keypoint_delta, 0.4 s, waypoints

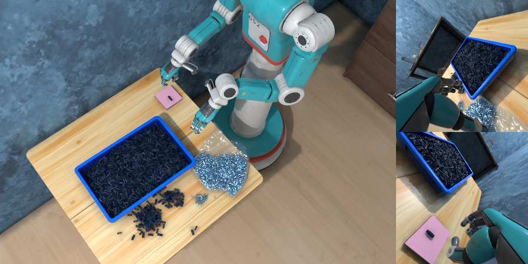R -59 1221 787, 0 100 1, -82 1 -57, 11, tips 11 16 72, 11 46 73, 4 29 49, -6 26 44, -14 26 39. L 52 1151 600, 0 100 0, 77 0 64, 63, tips 10 8 81, 14 -69 82, 3 -70 83, -8 -70 80, -19 -69 68. Camera 1818, 3 90 44, 100 -3 0

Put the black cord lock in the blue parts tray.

R500538500496501498503501503t500500500i500500500m500500501r500500501l500500500 L500538501500500499500500499
